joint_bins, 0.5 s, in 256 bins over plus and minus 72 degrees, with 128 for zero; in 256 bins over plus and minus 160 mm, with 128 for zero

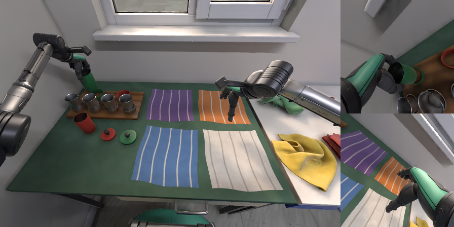R joints 57 60 -54 123 -136 79 -125, 495 -199 942, 0 0 -100, 100 0 0, 96, tips 15 -12 123, 21 106 124, 4 106 125, -13 107 122, -28 104 102. L joints 66 35 -27 50 33 -68 1, 688 455 939, -3 14 -99, -99 -14 1, 59, tips 15 -11 124, 24 -87 126, 6 -85 125, -10 -43 55, -22 -42 51. Torso joints 259. Base. Camera 130 3 1310, 66 3 -75, 4 -100 0

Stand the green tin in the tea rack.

128 128 128 128 128 128 128 255 128 128 128 128 128 128 128 128 128 128 128 128 128 128 128 126 126 128 122 127 135 127 119 128 128 128 128 128 128 128 128 128 128 128 128 128 128 128 128 128 128 128
